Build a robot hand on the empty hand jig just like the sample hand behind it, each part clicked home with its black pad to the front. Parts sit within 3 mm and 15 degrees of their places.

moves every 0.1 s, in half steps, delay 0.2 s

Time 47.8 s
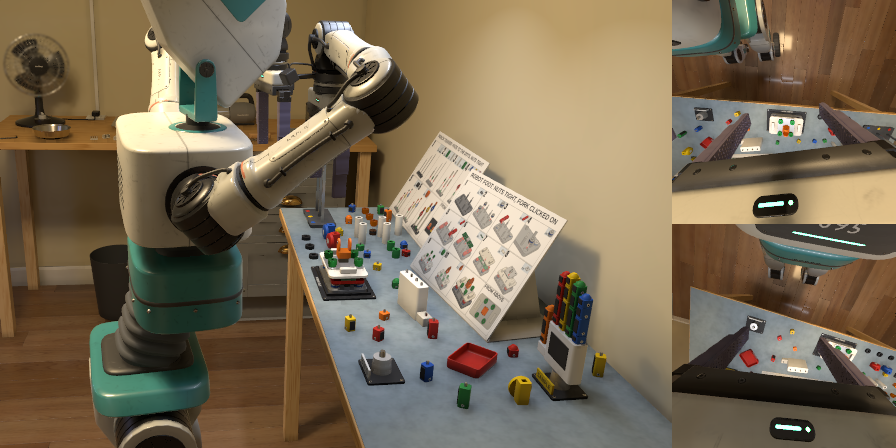C519 R498594572500600500468500595128e516539500 L467593642503600498456503590128e400541678

L493498531495468494500e468524507
L493498534492464494500e466530510
L493500534489462494500e464536511
L491504535486460494500e466540510
L493508534485458495500e468546512
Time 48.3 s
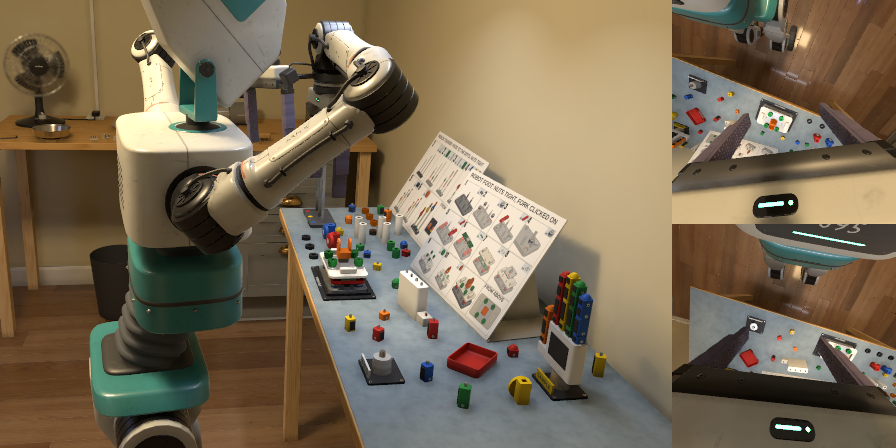C519 R498594572500600500468500595128e516539500 L465592651510599492431513571128e391550681

L494510532483458496500e474548513
L496514528480458499500e478552514
L500518524477458499500e486554515
L503522519479460500500e491558517
L508524515479464503500
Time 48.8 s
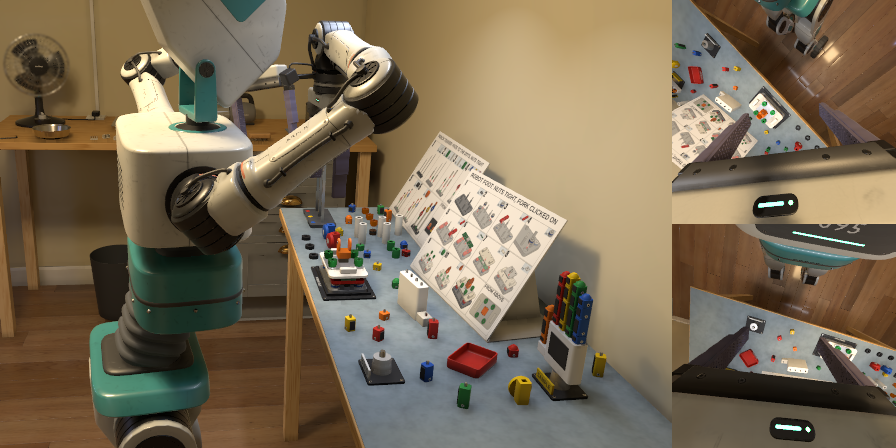C519 R498594572500600500468500595128e516539500 L464596659519596479410526534128e385564685

L512526508477466504500e510558518
L517528501477468507500e520558519
L520526495477472510500e530554521
L526526490481474512500e537546520
L532524485484476515500e547544519
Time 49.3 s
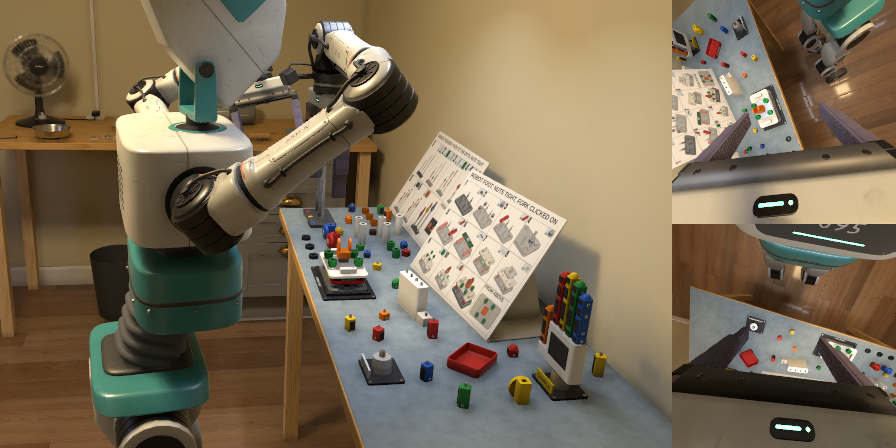C519 R498593572500600500468500595128e516539500 L468602660523591465403524498128e388580690

L534522481486478515500e556536517
Re501498499 L534520478491480517500e556522514
Re500502500 L534516475495482518500e559510512
Re500504500 L537510472498482518500e565502512
Re500502500 L534510472503484519500e563494508
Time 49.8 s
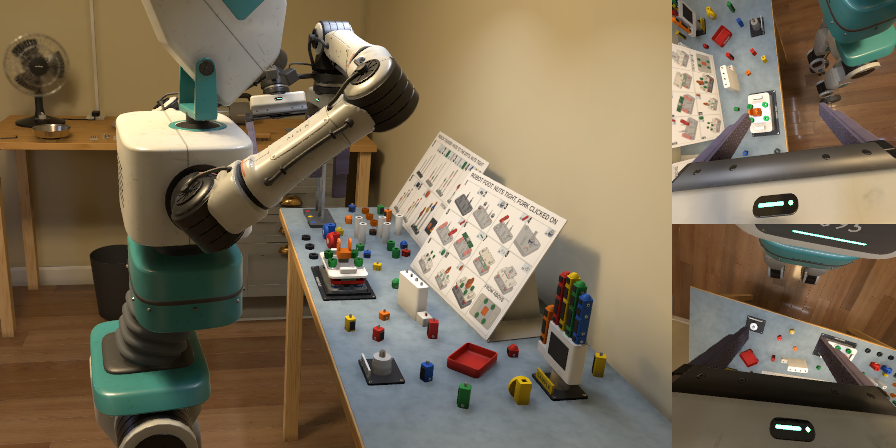C519 R498594572500600500468500595128e516539500 L477608655517590459403508476128e403588694

Re499500501 L530510476508484517500e558486504
L528506480509484516500e554480500
L526504484513484515500e550470498
L523502487515484514500e543466497
L519500491516482512500e540464494
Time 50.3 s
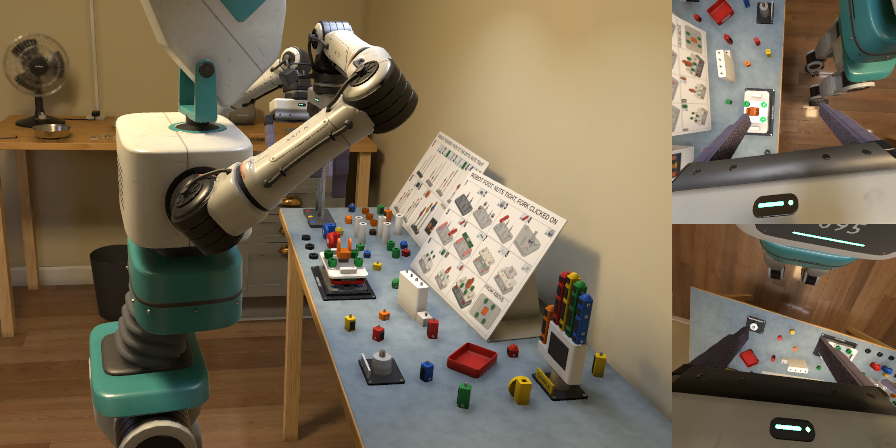C519 R498594572500600500467500595128e516539500 L485610649507594468408494461128e420583695

L516498494518482511500e534466493
L514496498518484508500e532462490
L513496502518484505500e526466490
L511496503518484505500e520464490
L510496505517486504500e518468490
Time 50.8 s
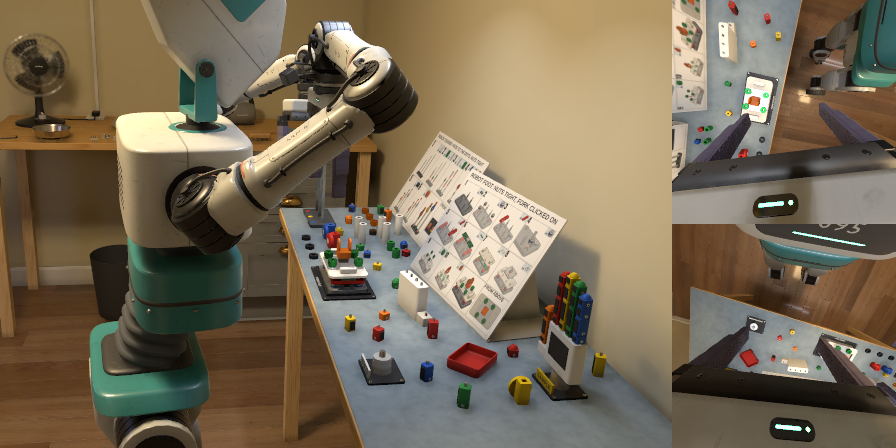C519 R498594572500600500468500595128e516539500 L490610647502599485416494446128e429574693

L508494506514488504500e513472491
L505494506511488503500e512478492
L505496506510490502500e507482493
L503498506507494499500e503486494
L501498501504498499500
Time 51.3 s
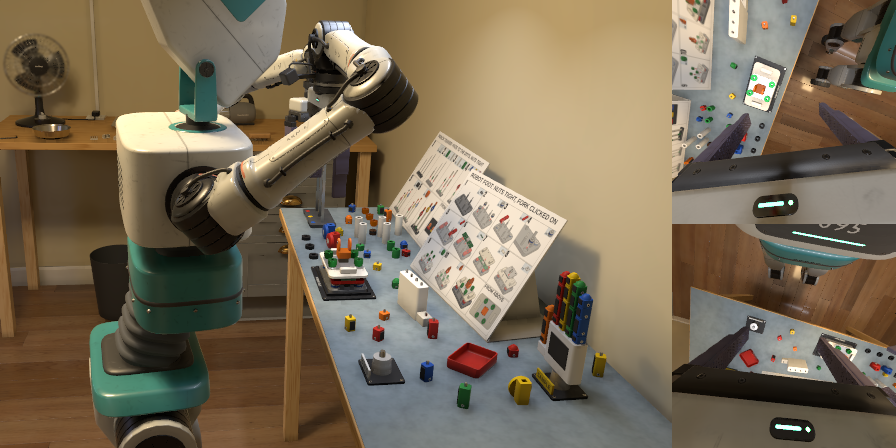C519 R498594572500600500468500595128e516539500 L492609649500600498424498435128e433566690

L500498500
R500500500
hold
hold
R516506485500502500500
R536514468500504500500
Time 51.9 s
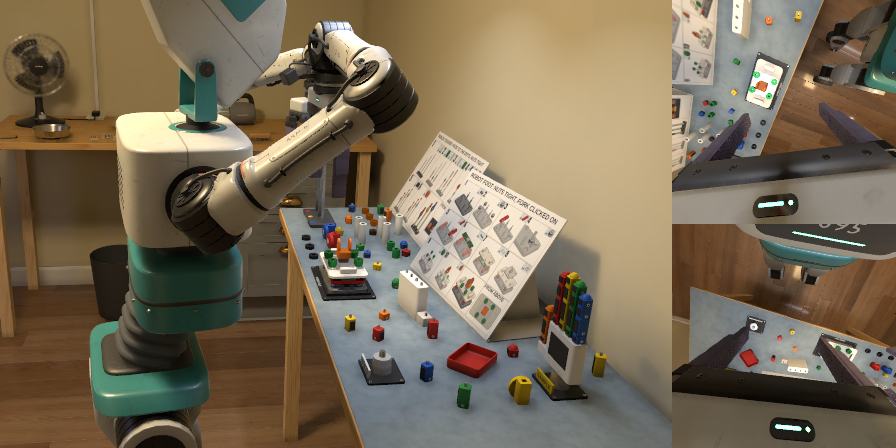C519 R498594572500600500468500595128e516539500 L492608649500600500424500435128e433565690

R554522449500506500500
R568528438500508500500e512534430
R579532429500510500500e507538424
R583534422500510500500e504546421
R585536421499510499500e500546425
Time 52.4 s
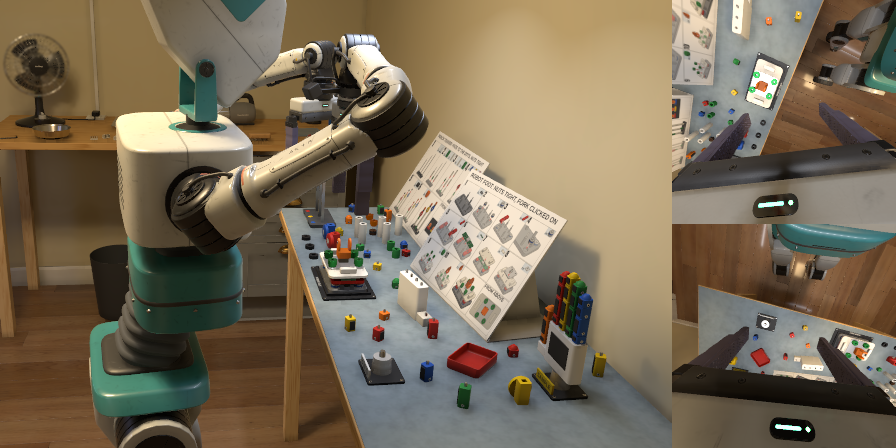C519 R513600558500600501474499596128e519547484 L492608649500600500424500435128e433565690

R586536422499510499500e496546433
R586534422499510499500e492542440
R586534422499510499500e489540446
R577530430499508499500e489532458
R565524441499506499500
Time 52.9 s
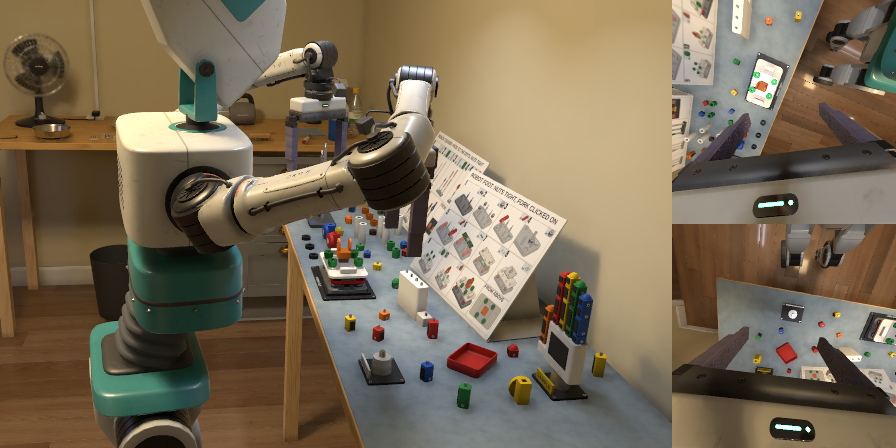C519 R537609537499600501483499599128e517560466 L492608649500600500424500435128e433565690

R548518457499504499500
R531512472
R515506487
hold
hold
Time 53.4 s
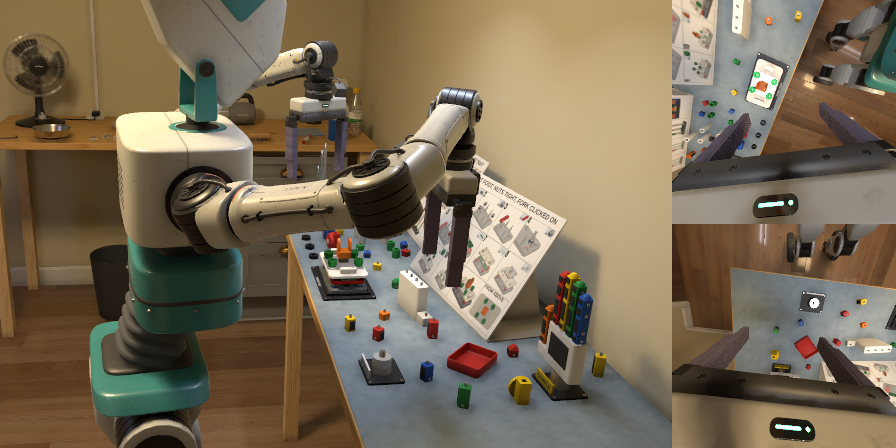C519 R548614526500600500486500599128e515565460 L492608649500600500424500435128e433565690

hold
hold
B500500499
B500500491
B500500476
R500500497 L501500499 B500500459
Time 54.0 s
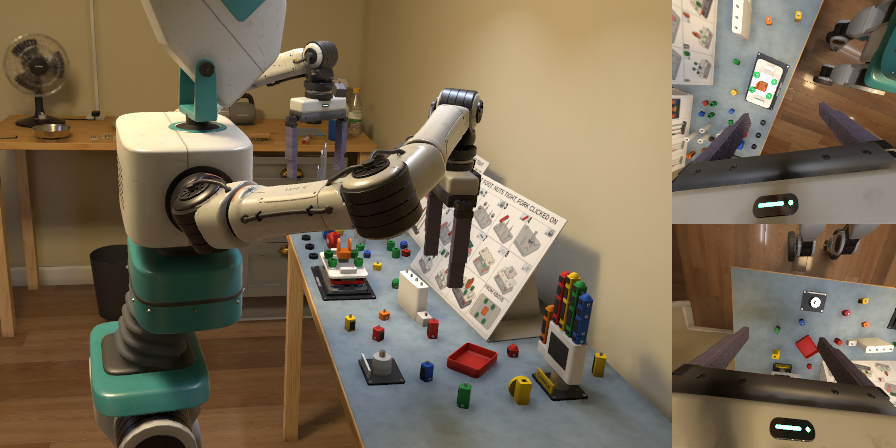C519 R548614526500600500486500599128e515565460 L492608649500600500424500435128e435565690

R502500496 B500500446
B500500437
R499500499500502500500 L501500499 B500500433
R499500499 B500500435
B500500442
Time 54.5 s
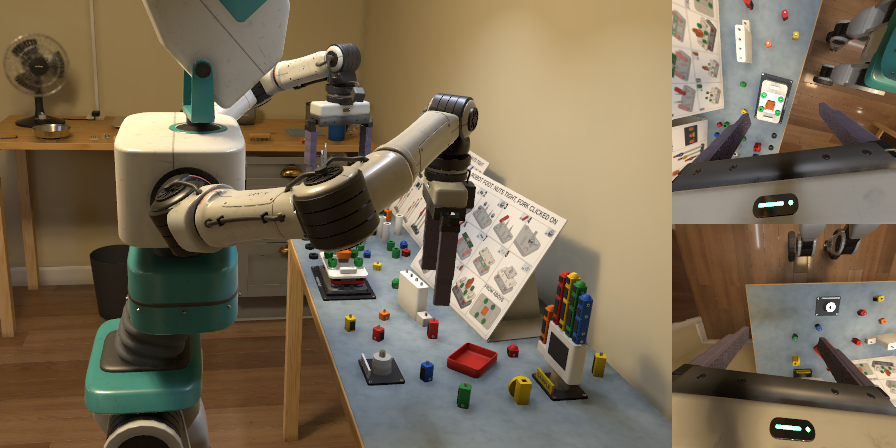C519 R540614503500600500505500600128e492565443 L508608635500600500413500450128e462565685

B500500452
R500500503 B500500466
L500500503 B500500484
R501500504 L498500504 B506500497
B520500501
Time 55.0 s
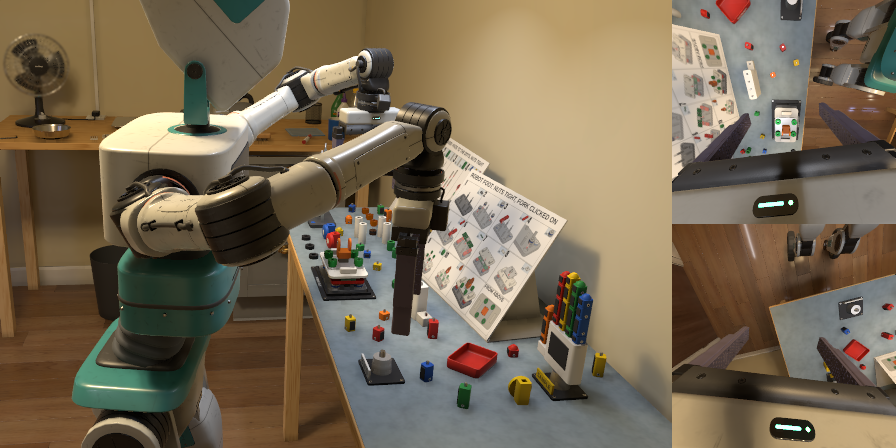C519 R528614482500600500524500597128e474565433 L521608618500600500406500467128e482565677

B535500500
R509504498 B545500499
B548500499
R500500500500498500500 B542500499
B529500499
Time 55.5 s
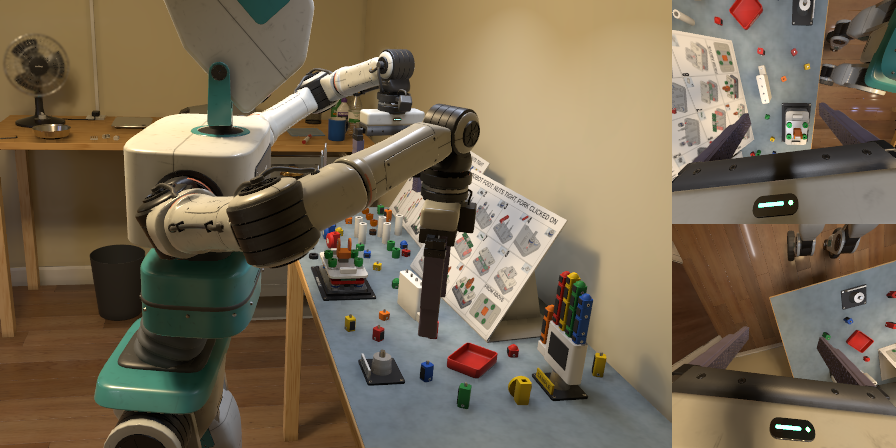C519 R544614482500600500524500597128e493565433 L537608617500600500406500467128e500565677

R496498501500500500500
hold
hold
hold
R504502499
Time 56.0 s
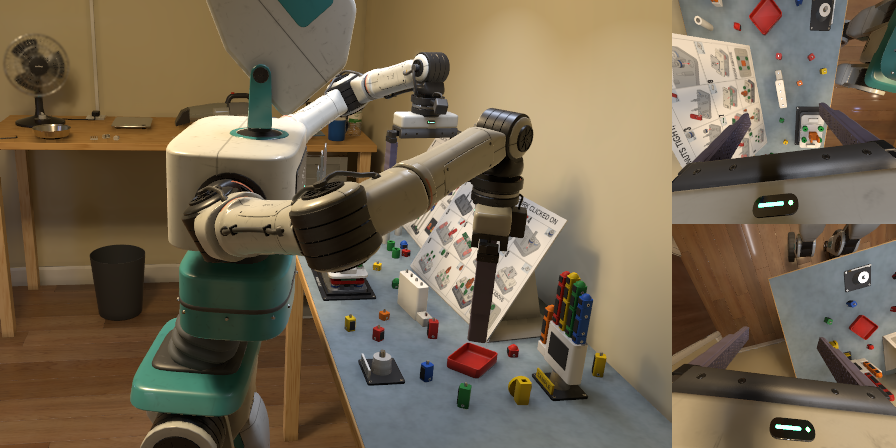C519 R554614482500600500523500597128e500565433 L547608617500600500406500467128e507565676

hold
hold
hold
hold
L501522501500500500460
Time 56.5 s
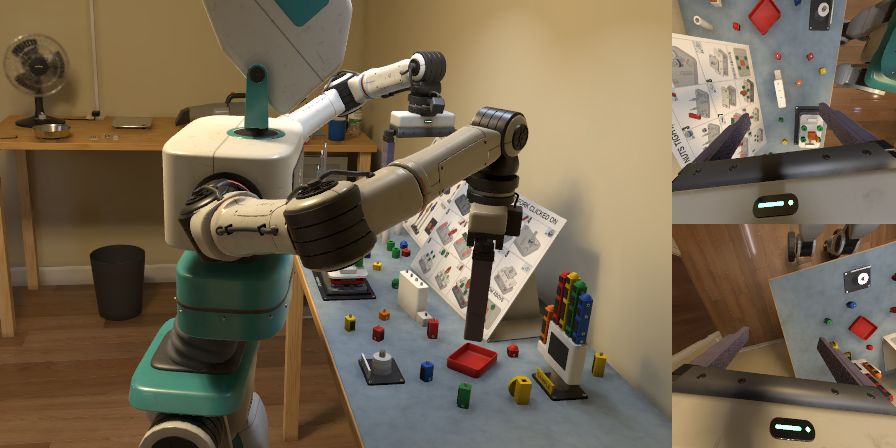C519 R554614482500600500523500597128e500565433 L547608617500600500406500467128e507565676

L504548502500500500460
L506572503500500500460
L508588503500500500460
L508602503500498500460
L508608503500498500468e497536511
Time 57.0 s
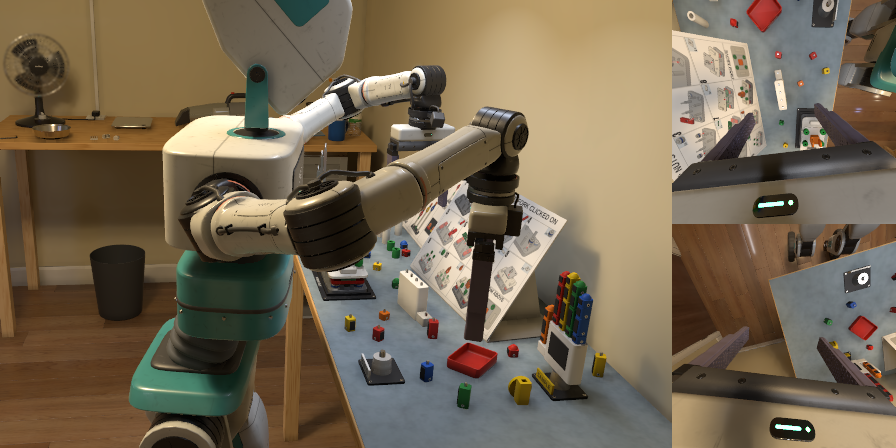C519 R554614482500600500523500597128e500565433 L548620617500600500406500467090e507571678

L507600505e497530508
L506584503e498524504
L504562502
L504540502
L503518500
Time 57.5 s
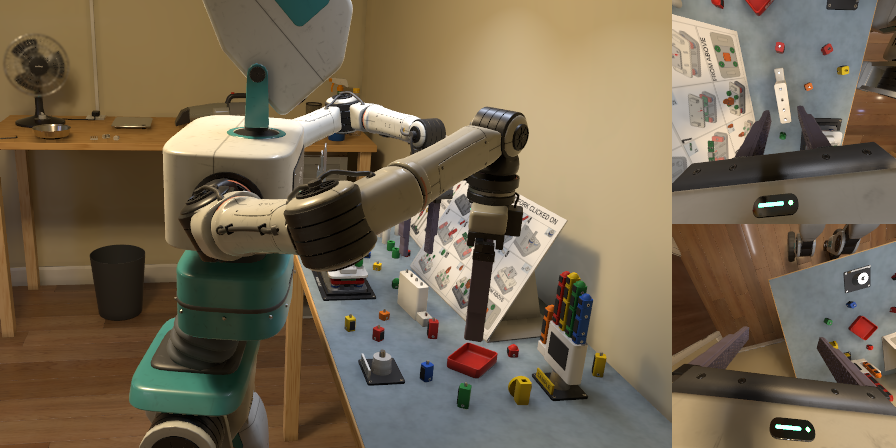C519 R554614482500600500523500597128e500565433 L550646618499600500406500466050e507579680

L500506500
hold
hold
hold
hold
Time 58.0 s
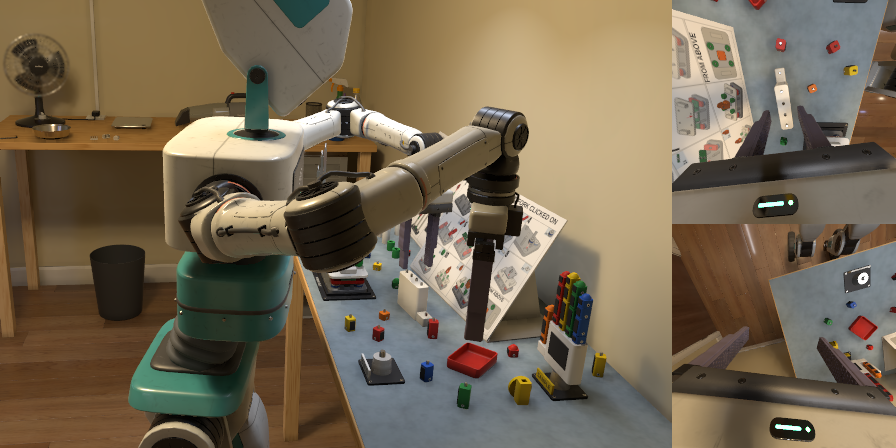C519 R554614482500600500523500597128e500565433 L550650618500600500406500466050e507580680

hold
L500520500
L500544500
L500554500
L500550500
L500538500
L500528500
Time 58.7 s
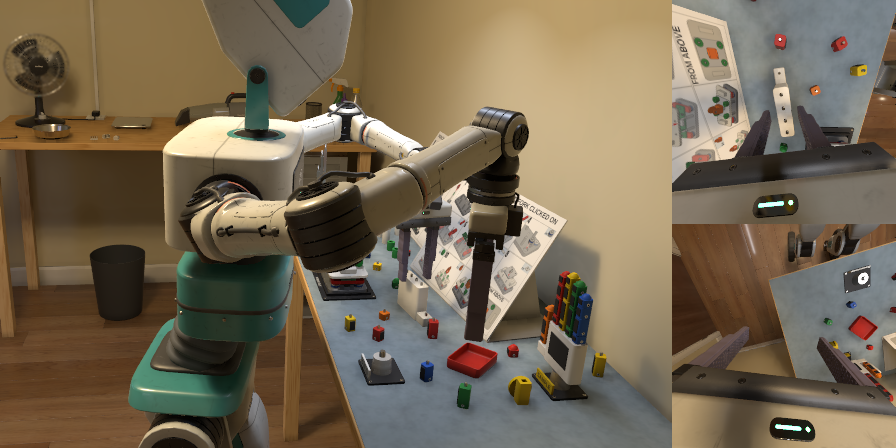C519 R554614482500600500523500597128e500565433 L550660618500600500406500466050e508584680

L500516500
L500504500
hold
L500498500500500500460
L500500500500500500460
L500500500500500500460
hold
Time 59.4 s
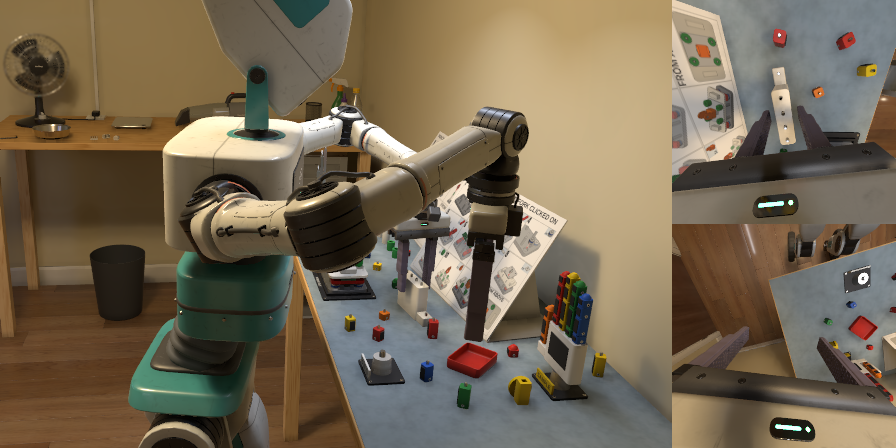C519 R554614482500600500523500597128e500565433 L550664618500600500406500466050e508585680

L500500500500500500469
hold
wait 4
L500474500
L500444500
L500416500500502500500
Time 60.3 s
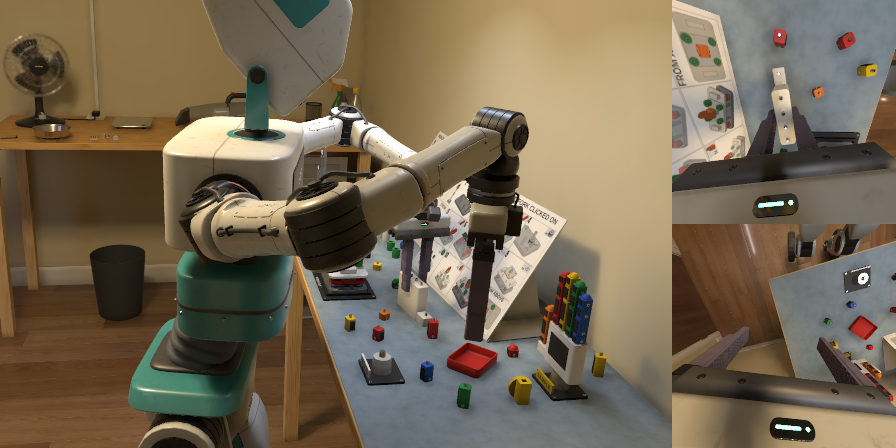C519 R554614482500600500523500597128e500565433 L550664619500600500406500466029e508585680

L497402494500508500500e497464500
L492416473500540500500e512466489
L486442448500574500500e528474477
L481472437501592501500e540482467
L479490432501600501500e543488464
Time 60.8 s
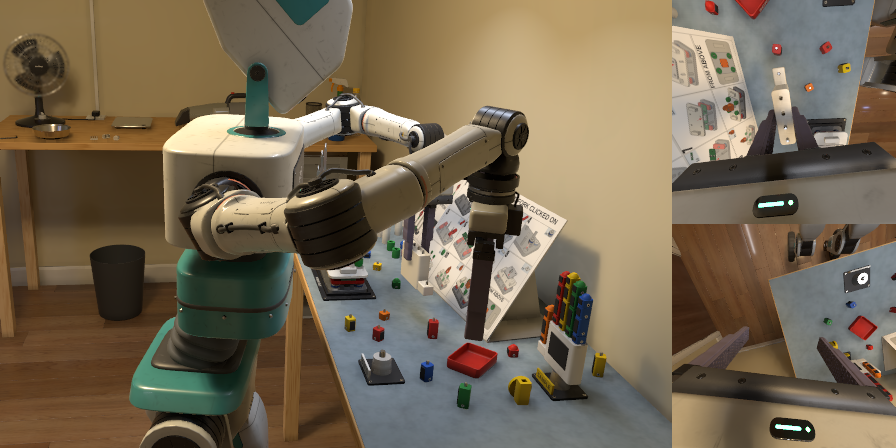C519 R554614482500600500523500597128e500565433 L549642614500600500401500487029e510577677

L478500431499602501500e543494461
L478500431499602501500e543496458
L480500430500604500500e543496456
L480500430500604500500e544498450
L479500432499602501500e539498451
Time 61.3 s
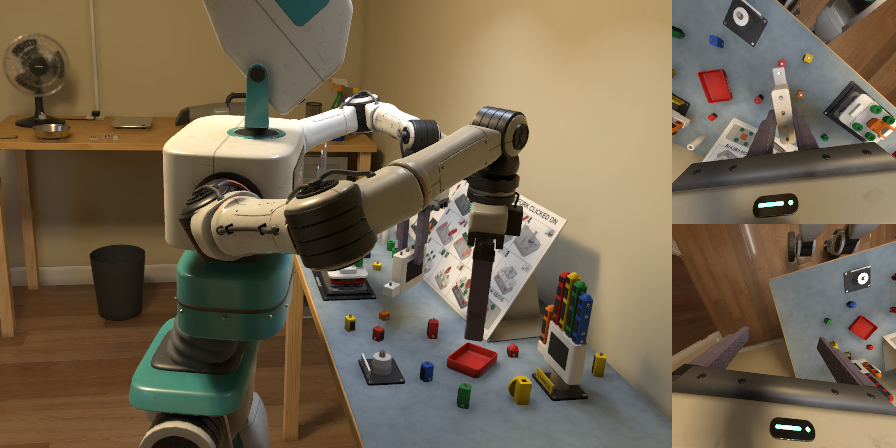C519 R554614482500600500523500597128e500565433 L543640596500600501432499573029e522575666

L479500432499602501500
L480500430499602501500
L480498430499602499500
L479498432499604499500
L479498432500604500500e529500434
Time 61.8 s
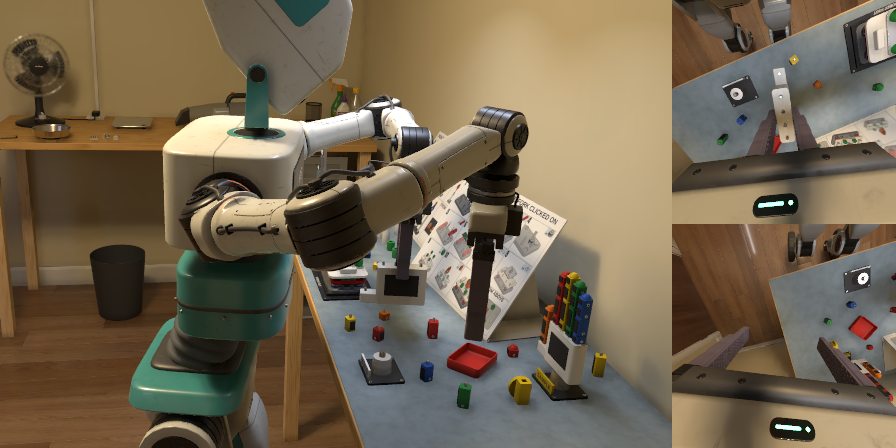C519 R554614482500600500523500597128e500565433 L537640577500600501523500597029e533575650

L478500431500602500500e526500431
L478502428499598501500e523508430
L478512428499582501500e519510426
L478524431499560499500
L487532453499532499500
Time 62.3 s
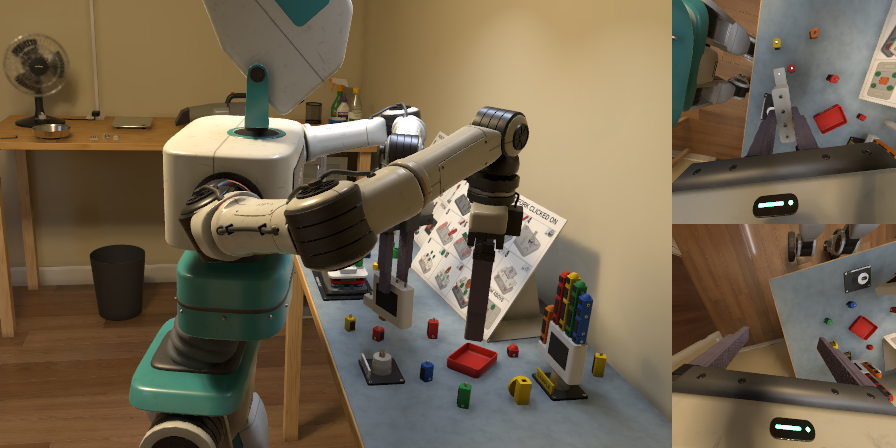C519 R554614482500600500523500597128e500565433 L531640558500600501593500538029e540577630

L494532478
L497520494
hold
L500500500500500500500
hold
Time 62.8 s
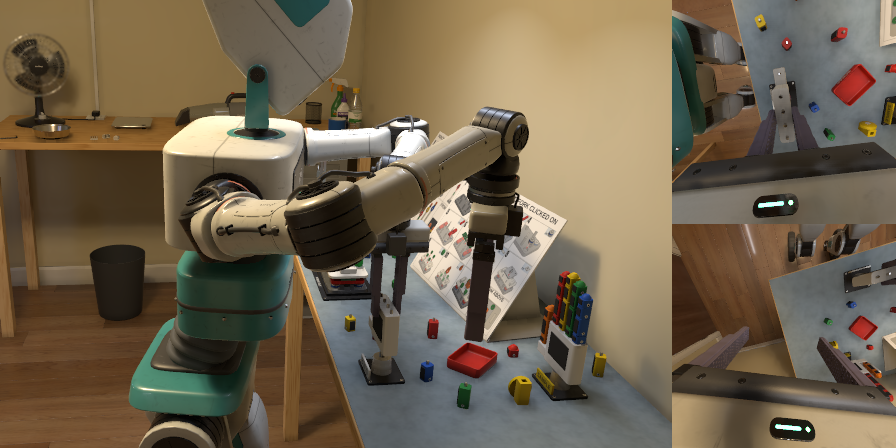C519 R554614482500600500523500597128e500565433 L528647549500600500598500518029e541580623

hold
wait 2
L500506500
L499514501
L499518501
L501516501
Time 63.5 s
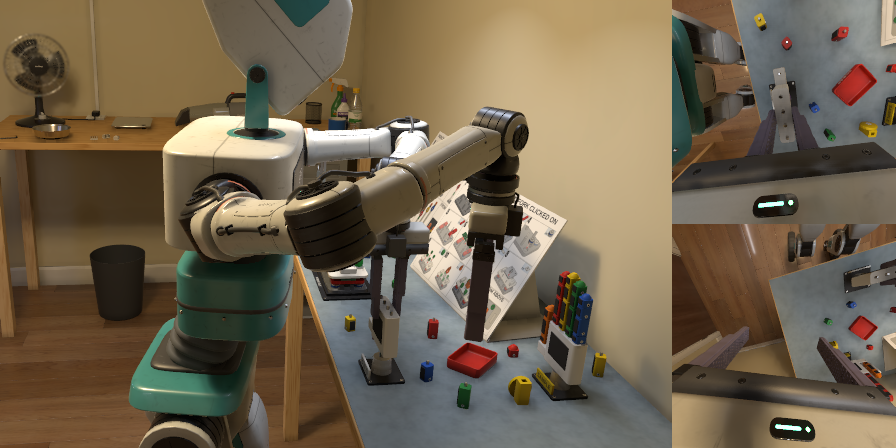C519 R554614482500600500523500597128e500565433 L528649549500600500598500518029e541581623

L500516500
L500516500
L501514499
L501510499
L501506499
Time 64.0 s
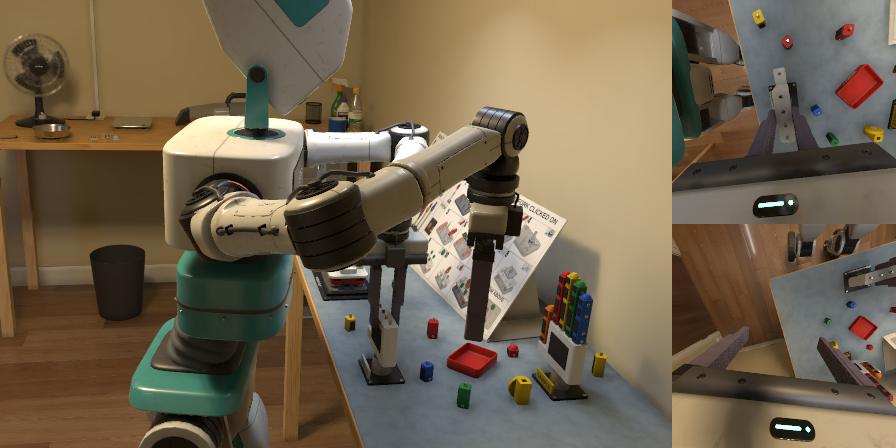C519 R554614482500600500523500597128e500565433 L528653549500600500598500518029e541583623

hold
hold
L500516500
L500526500
L500528500
L500528500
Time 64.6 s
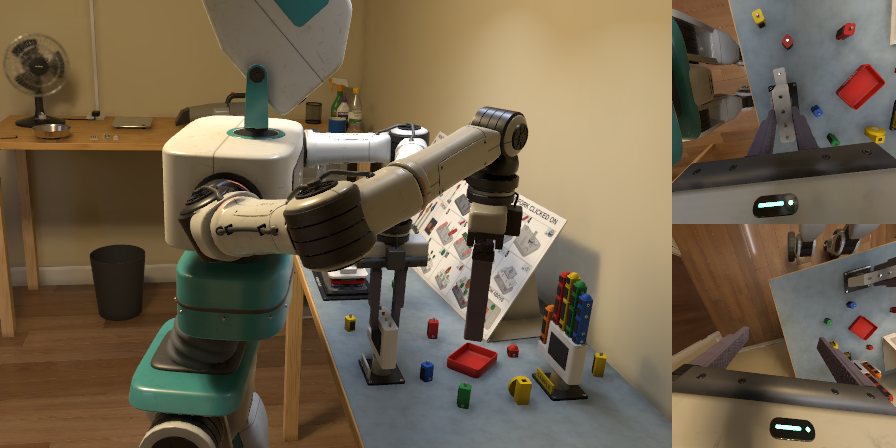C519 R554614482500600500523500597128e500565433 L528654549500600501598500518029e541584623

hold
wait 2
L500512500
L500496500
L500492500
hold
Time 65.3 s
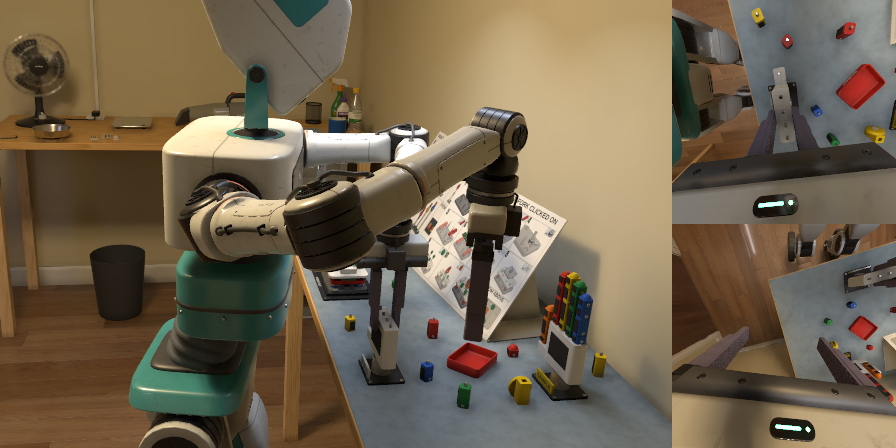C519 R554614481500600500523500597128e500565433 L528654549500600500598500518029e541584623

hold
hold
hold
L500508500
L500522500
L500524500
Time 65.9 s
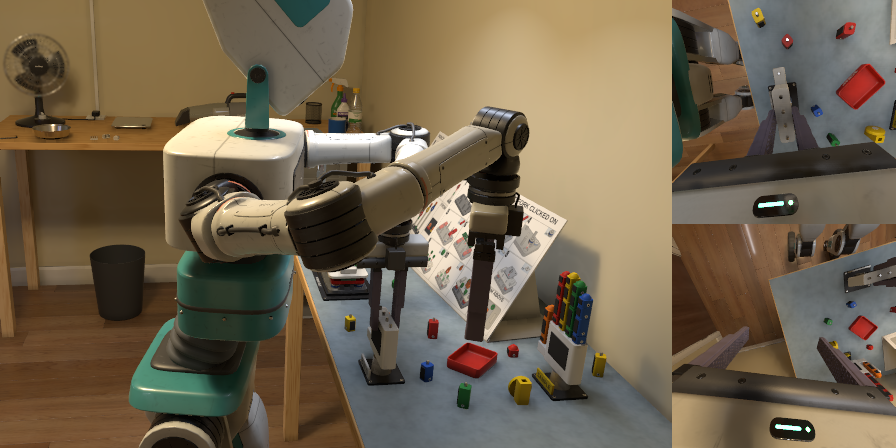C519 R554614482500600500523500597128e500565433 L528654549500600500598500518029e541584623

hold
L500514500
L500504500500500500521
L500500500
hold
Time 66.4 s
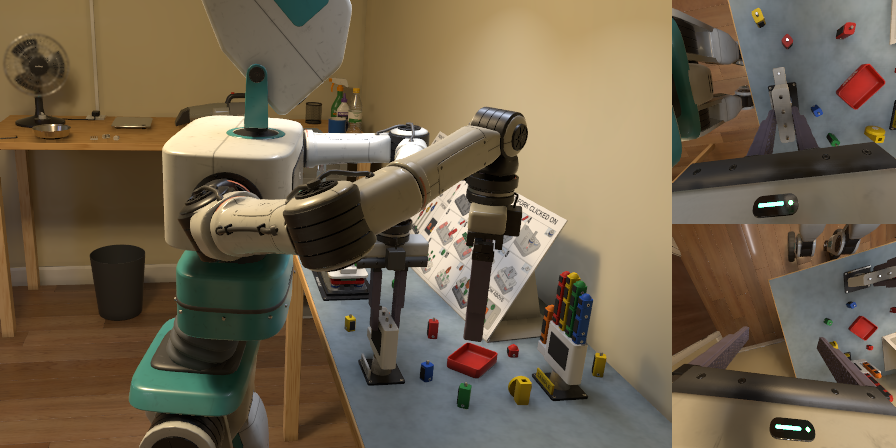C519 R554614482500600500523500597128e500565433 L528654549500600501598500518029e541584623

hold
hold
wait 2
L499474501500500500486
L500444503
L501420510500498500500
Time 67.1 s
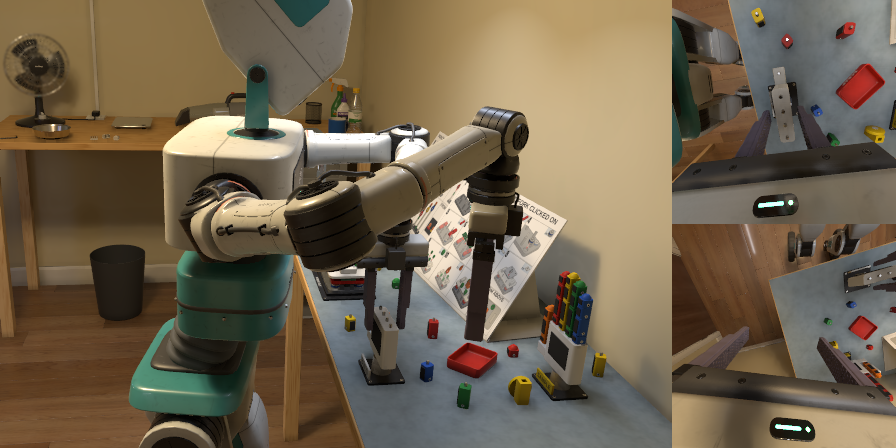C519 R554614482500600500523500597128e500565433 L528653549500600501598500518050e541583623

L503414530500494500500
L506452573500482500500
L510500612500472500500
L510528631501470501500e458518632
L510534631501470501500e442518633
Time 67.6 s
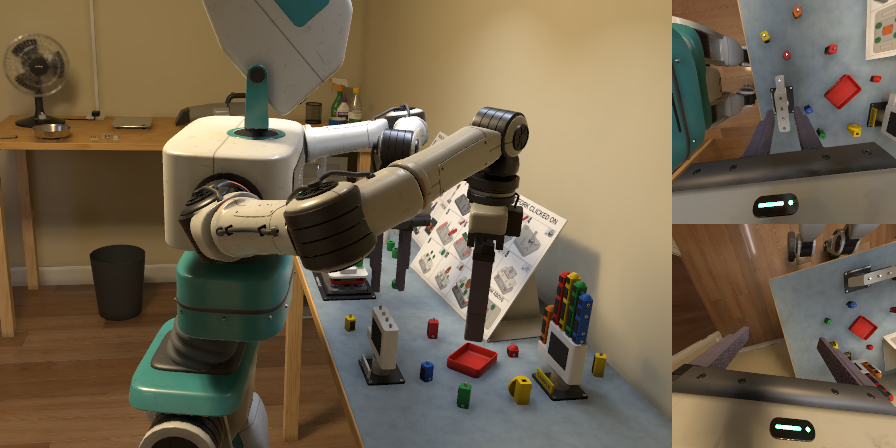C519 R554614481500600500523500597128e500565433 L529637560501600500596499527036e537577639

L510536631501468501500
L510538628501468501500
L509552621501476501500
L507568604503482500500
L504582564503490500500
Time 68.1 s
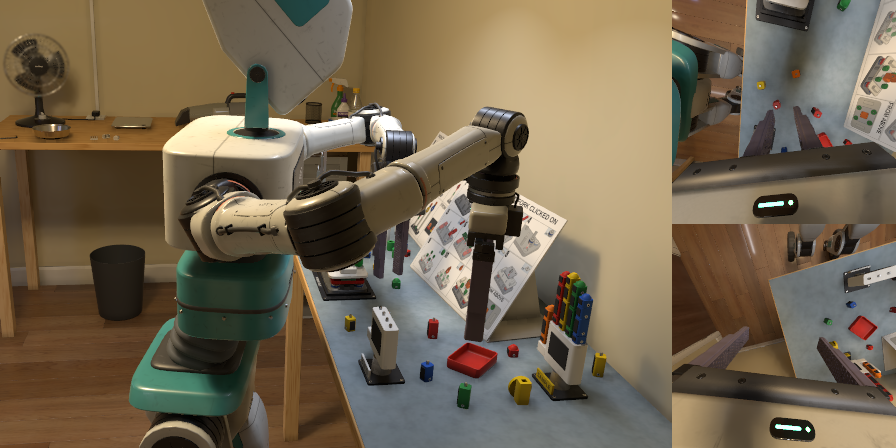C519 R554614482500600500523500597128e500565433 L533646596500600499584501553036e517584673

L503590524
L501574504
L500548500e503512497
L500522500
L501506499
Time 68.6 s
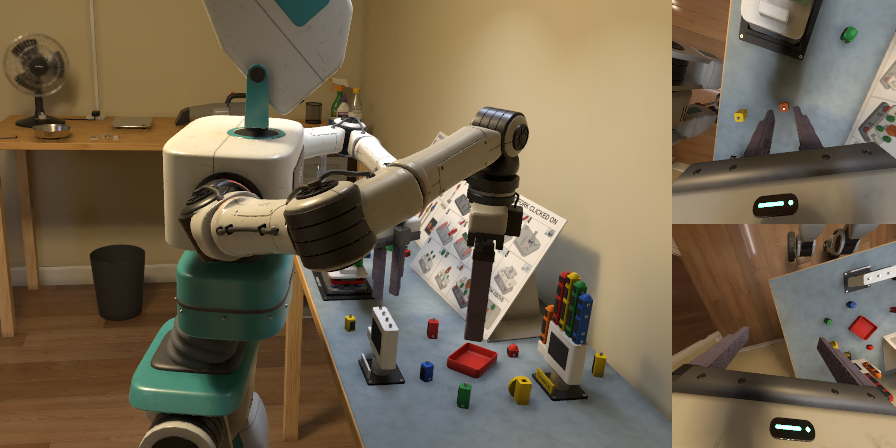C519 R554614481500600500523500597128e500565433 L534667607499600500581501558036e510592678

hold
hold
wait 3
L500510500
L500522500
L500526500
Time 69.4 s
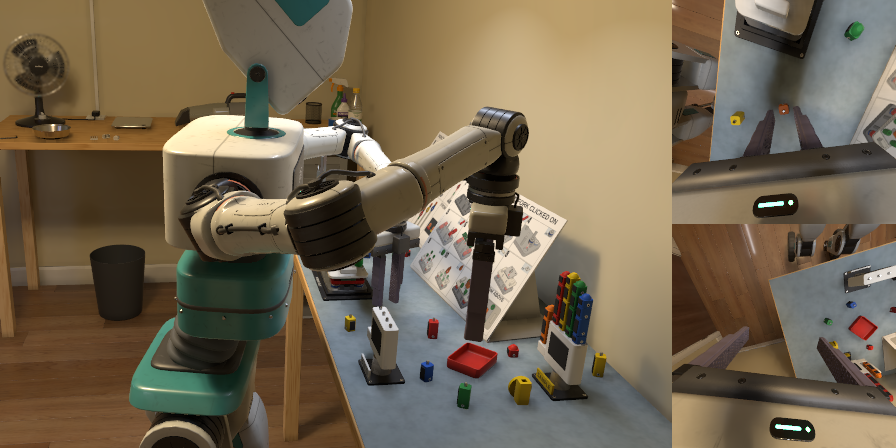C519 R554614482500600500523500597128e500565433 L534669607500600500581500558036e510593678

L500524500
L500524500
L499524501
L500514500
L500504500
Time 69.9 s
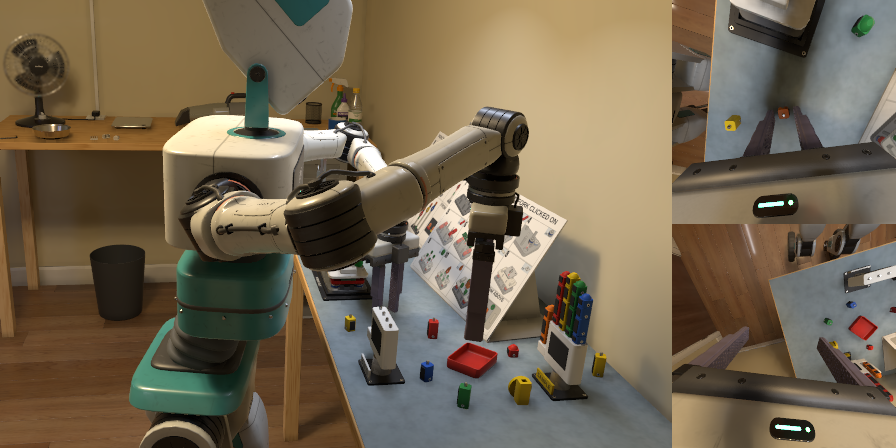C519 R554614482500600500523500597128e500565433 L534676607500600500581500558036e510596677

hold
L500500500500500500464
hold
hold
hold
hold
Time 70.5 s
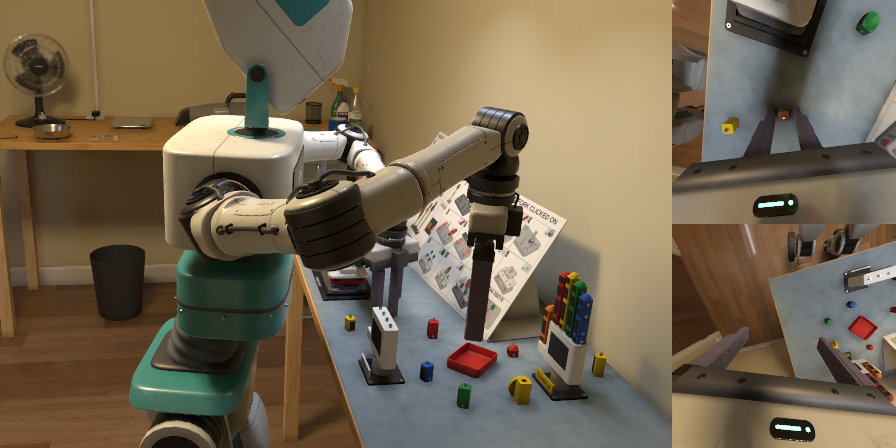C519 R554614482500600500523500597128e500565433 L534677607500600500581500558021e511596677

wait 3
L500474500
L500444500
L500418500500498500500
L499404496500490500500
L495414480500460500500
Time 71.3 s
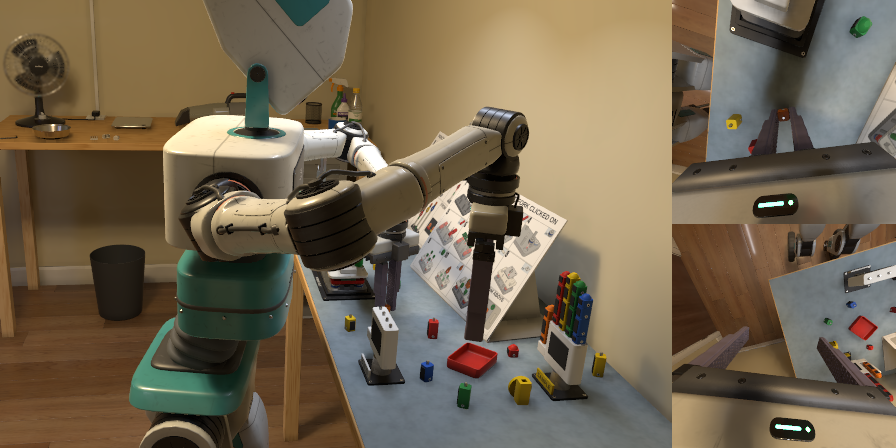C519 R554614482500600500523500597128e500565433 L534669607500600500581500559021e510592678

Re501500501 L492436464501428501500e534468475
L491460454501408501500e543474467
L491478451499400501500e540486464
L490488450499398501500e539488465
L490490450499396501500e537484461
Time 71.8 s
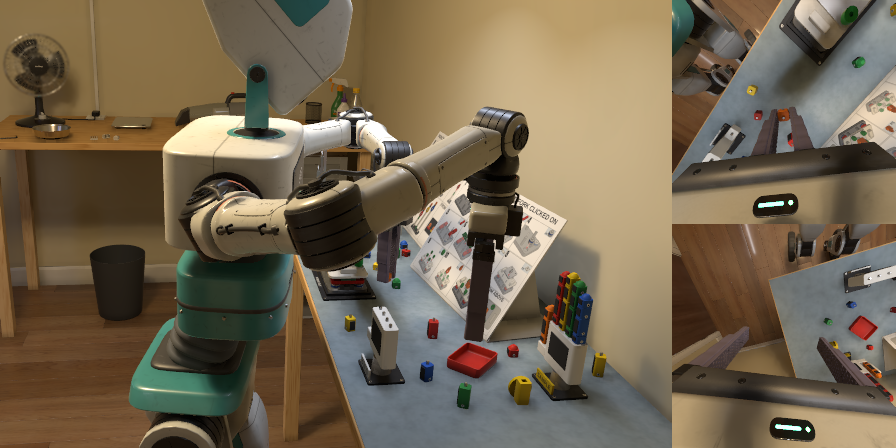C519 R554614481500600500523500597128e500565433 L532651599501600501536499593021e518585671

L490488450500396500500e538484455
L490486450500396500500
L490486450499398499500
L491488451499398499500
L491488451497396500500
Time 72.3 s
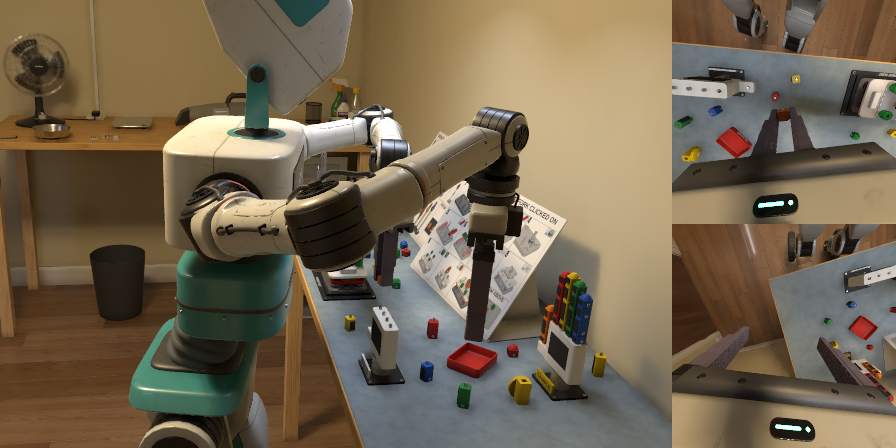C519 R554614481500600500523500597128e500565433 L529647586500600501443499582021e528580659

L490488450497398500500e522476456
L490490453500408500500
L491490457500422500500
L492494461500444500500
L493496466499464499500
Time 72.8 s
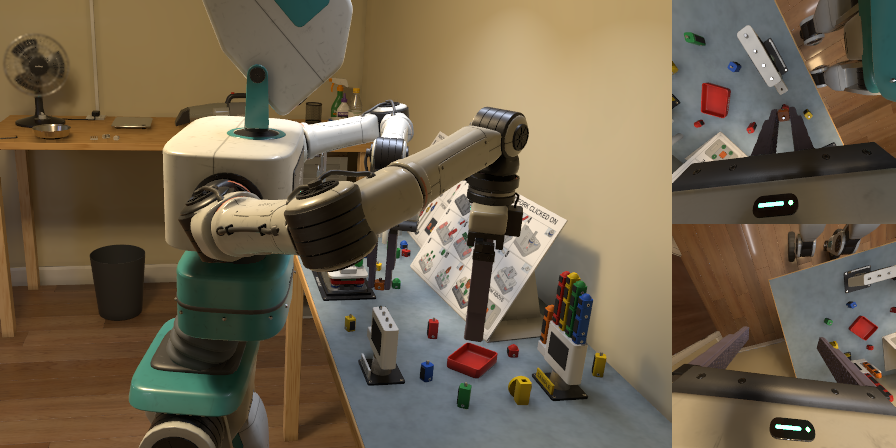C519 R554614482500600500523500597128e500565433 L526644572500600501400500505021e535575646

L495498480497482500500
L499500493
hold
hold
hold
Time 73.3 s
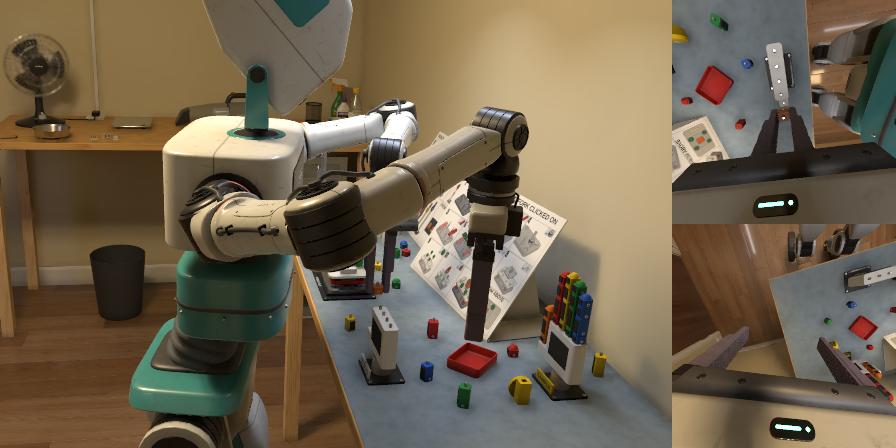C519 R554614482500600500523500597128e500565433 L525643566500600499402500482021e536574641

hold
hold
L500520500503500500500
L500540500
L500548500
L500548500
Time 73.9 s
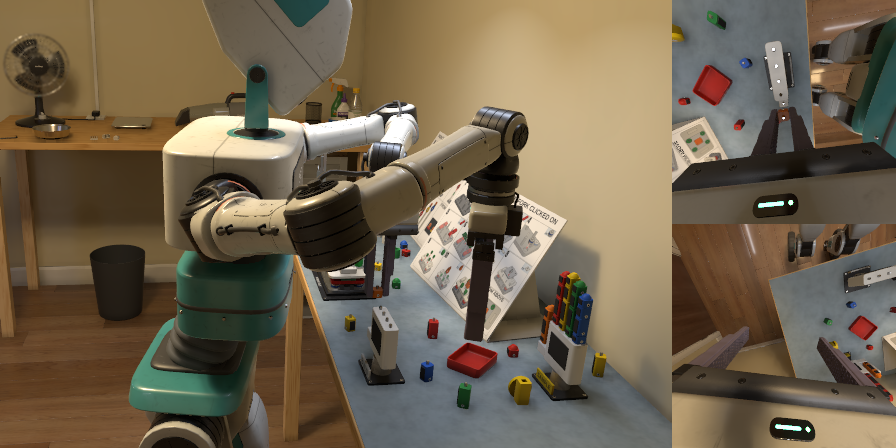C519 R554614482500600500523500597128e500565433 L525648567500600501402500482021e537576640

L500546500
L500544500
L500534500
L500524500
L500518500
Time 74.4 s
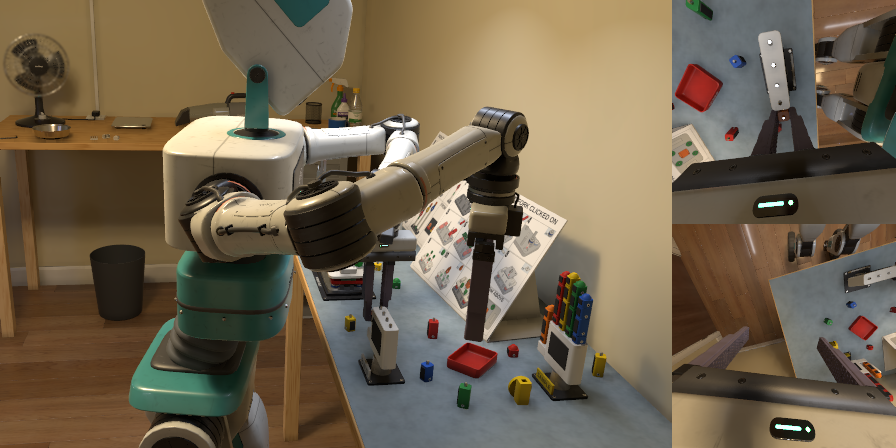C519 R554614482500600500523500597128e500565433 L525660567500600501402500482021e538583640

L500516500
hold
L500504500
hold
hold
L500510500
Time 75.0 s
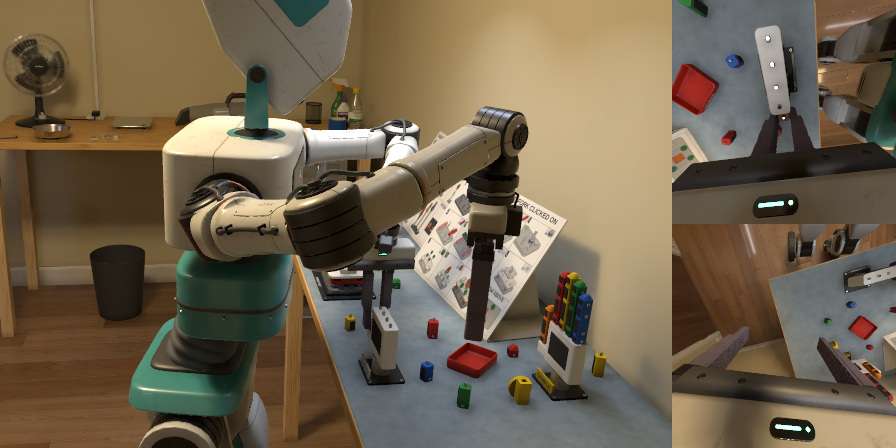C519 R554614482500600500523500597128e500565433 L525662567500600501402500482021e538585640

L500516500
L500518500
L500518500
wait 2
L500506500
L500498500
L500496500
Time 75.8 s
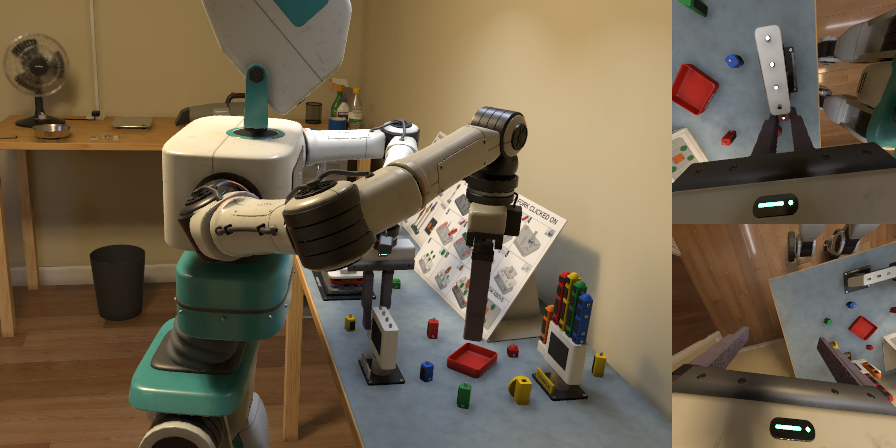C519 R554614482500600500523500597128e500565433 L525663567500600501402500482021e538585640

hold
hold
hold
L500498500500500500515
L500500500
hold
